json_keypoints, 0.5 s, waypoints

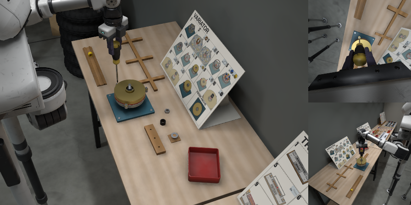R 536 277 1094, 0 0 -100, 85 53 0, 31. Base. Camera 248 -831 1982, 26 64 -72, 93 -36 3
{"arm": {"points": [535.9, 276.9, 1214.5, 514.5, 263.6, 1094.4, 557.7, 290.5, 1094.6]}, "base": [0.0, 0.0, 0.000]}

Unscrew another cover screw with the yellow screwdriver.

{"arm": {"points": [538.8, 275.2, 1211.2, 530.5, 280.9, 1091.1, 547.5, 269.7, 1091.2]}, "base": [0.1, -0.4, 0.000]}
